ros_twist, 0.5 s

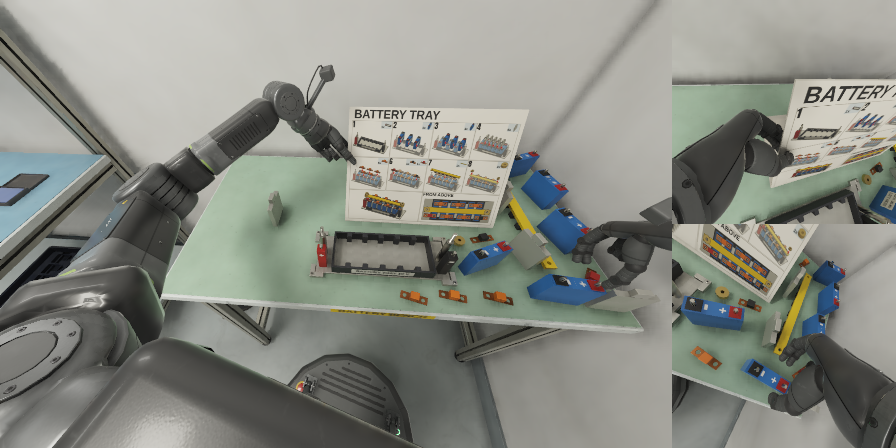R 447 -369 121, -30 -4 -95, 94 14 -30, 52, tips 15 13 124, 23 80 125, 6 80 125, -10 40 66, -21 39 60. L 589 162 154, -14 -77 -62, -85 -23 48, 0, tips 15 -39 124, 24 -52 125, 6 -52 125, -10 -40 61, -20 -39 55. Base. Head 20 48. Camera 97 25 526, 57 22 -79, 33 -94 -2

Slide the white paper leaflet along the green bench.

right_twist: {linear: {x: 0.000, y: 0.000, z: 0.000}, angular: {x: 0.00, y: 0.00, z: 0.00}}
right_gripper: {position: 0.052}
right_thumb: {thumb_x: 0.000, thumb_y: 0.000, thumb_z: 0.000}
right_index: {index_x: 0.000, index_y: 0.000, index_z: 0.000}
right_middle: {middle_x: 0.000, middle_y: 0.000, middle_z: 0.000}
right_ring: {ring_x: 0.000, ring_y: 0.000, ring_z: 0.000}
right_little: {little_x: 0.000, little_y: 0.000, little_z: 0.000}
left_twist: {linear: {x: -0.022, y: 0.076, z: 0.003}, angular: {x: 0.00, y: 0.00, z: 0.00}}
left_gripper: {position: 0.000}
left_thumb: {thumb_x: 0.000, thumb_y: 0.000, thumb_z: 0.000}
left_index: {index_x: 0.000, index_y: 0.000, index_z: 0.000}
left_middle: {middle_x: 0.000, middle_y: 0.000, middle_z: 0.000}
left_ring: {ring_x: 0.000, ring_y: -0.002, ring_z: -0.004}
left_little: {little_x: -0.002, little_y: -0.001, little_z: -0.004}
cmd_vel: {linear: {x: 0.000, y: 0.000}, angular: {z: 0.000}}
head: {pan: 0.00, tilt: 0.00}
